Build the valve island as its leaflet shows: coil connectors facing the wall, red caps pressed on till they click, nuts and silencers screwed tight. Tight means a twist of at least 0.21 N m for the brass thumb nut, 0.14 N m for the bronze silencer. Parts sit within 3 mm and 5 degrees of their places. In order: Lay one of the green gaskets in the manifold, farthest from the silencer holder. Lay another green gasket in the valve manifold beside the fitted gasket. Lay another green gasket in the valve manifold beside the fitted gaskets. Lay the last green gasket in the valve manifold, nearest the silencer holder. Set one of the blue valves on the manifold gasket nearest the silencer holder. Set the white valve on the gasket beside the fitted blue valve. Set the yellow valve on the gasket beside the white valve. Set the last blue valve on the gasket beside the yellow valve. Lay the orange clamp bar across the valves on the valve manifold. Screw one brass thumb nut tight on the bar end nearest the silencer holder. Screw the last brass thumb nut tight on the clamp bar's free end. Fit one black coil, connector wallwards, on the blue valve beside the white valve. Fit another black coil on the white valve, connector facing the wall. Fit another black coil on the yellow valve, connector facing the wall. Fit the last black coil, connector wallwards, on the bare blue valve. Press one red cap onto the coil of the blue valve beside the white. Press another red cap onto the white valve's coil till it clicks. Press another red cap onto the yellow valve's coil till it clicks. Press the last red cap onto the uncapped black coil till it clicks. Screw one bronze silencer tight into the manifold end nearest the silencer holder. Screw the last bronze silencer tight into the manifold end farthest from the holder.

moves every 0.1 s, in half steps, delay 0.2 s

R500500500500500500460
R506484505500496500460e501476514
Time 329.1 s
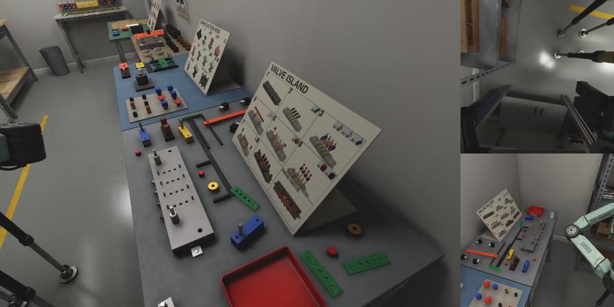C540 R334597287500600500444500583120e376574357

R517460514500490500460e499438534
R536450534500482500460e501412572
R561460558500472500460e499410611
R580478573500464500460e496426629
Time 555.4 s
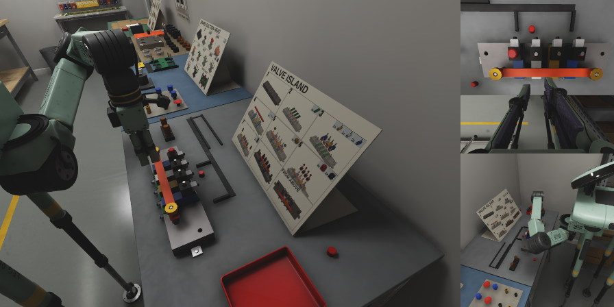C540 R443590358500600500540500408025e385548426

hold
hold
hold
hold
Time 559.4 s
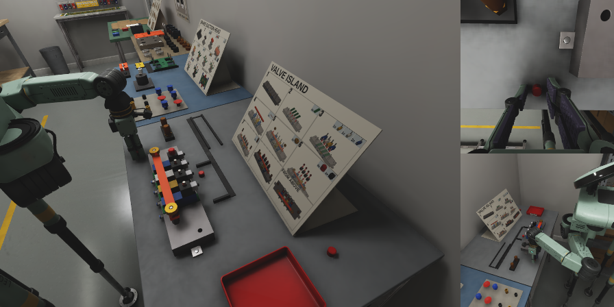C540 R414624409499600500541500409034e324570406

hold
hold
hold
hold
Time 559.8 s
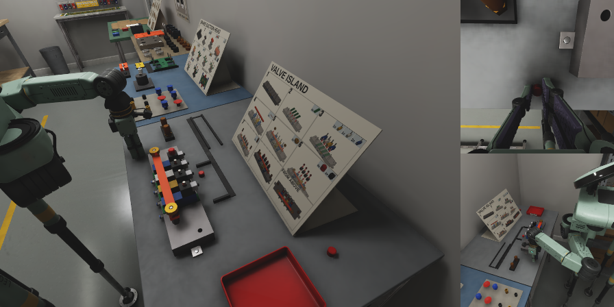C540 R414624409499600500541500409016e324570406

hold
hold
hold
R501470498
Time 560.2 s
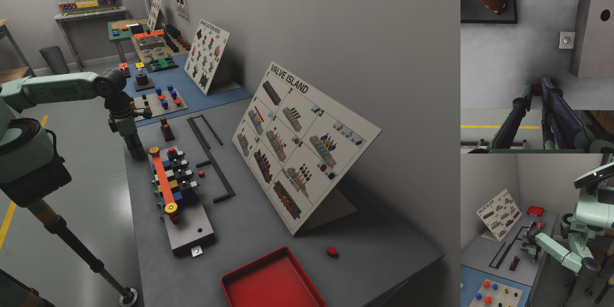C540 R414624409499600500541500409016e324570406

R503438497
R511412491
R519400482
R532400470
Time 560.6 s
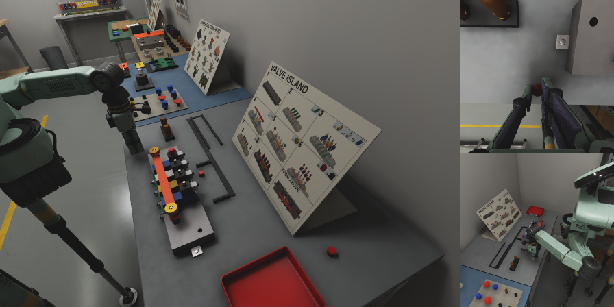C540 R414615408500600501541501409016e326564406

R547406456
R561430442
R573450431e591458545
R580472424e612492566
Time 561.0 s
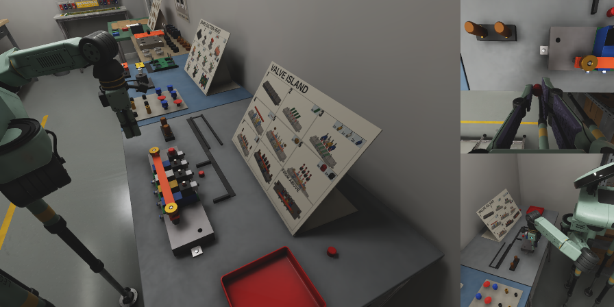C540 R422594401499600501541501409016e337550409

R584486419e629498565
R585496418e632492549
R581502420e633496537
R575510427e618490521
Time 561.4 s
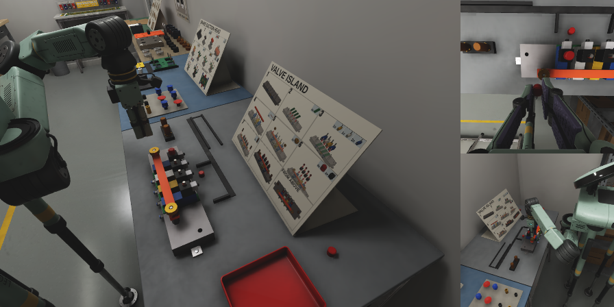C540 R440589385499600501540501409016e363547421

R565520438e604496512
R544530459500502497500e576518513
R524534479e543528514
R509524492
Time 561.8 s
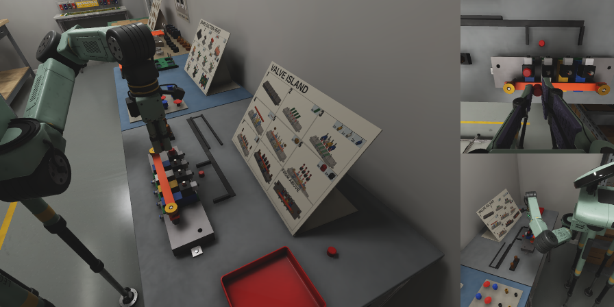C540 R455593369499600501540501408016e386547424

hold
hold
hold
R512502505
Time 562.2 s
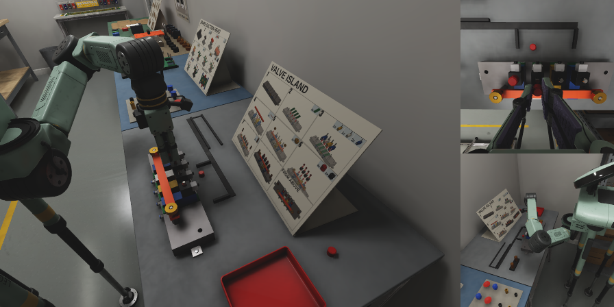C540 R456596368500600501540501408016e388549426

R519504509497500500500
R515504508
R506504502
R500508500501500498500
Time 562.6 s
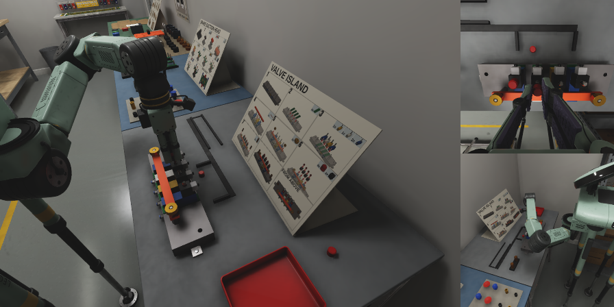C540 R459596370499600499540499408016e390550426

R500512500
R500516500
R500520500
R500520500
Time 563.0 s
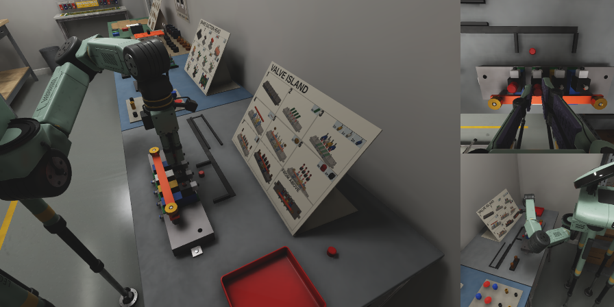C540 R459598370500600500540500408016e390550426

R500514500
hold
hold
R500502500
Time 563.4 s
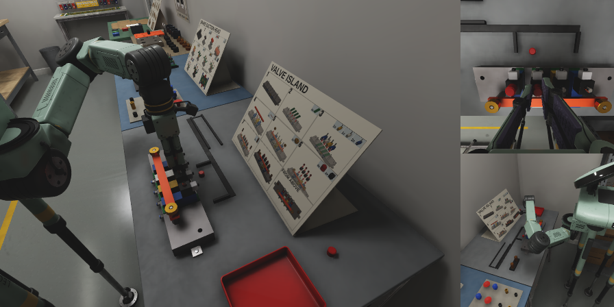C540 R459600370500600500540500408016e390551426

R500494500
hold
R500494500
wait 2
R500500500
